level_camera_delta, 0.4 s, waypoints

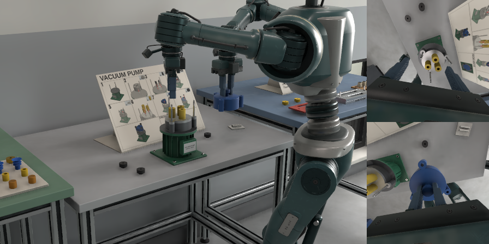R 158 444 1726, 0 100 0, 79 0 61, 25. L -39 411 1609, 0 100 0, -10 0 100, 93. Base. Camera 655, 0 31 95, 100 0 0

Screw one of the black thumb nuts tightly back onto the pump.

R421424462500501500476 L429523404499506500452 B500500500
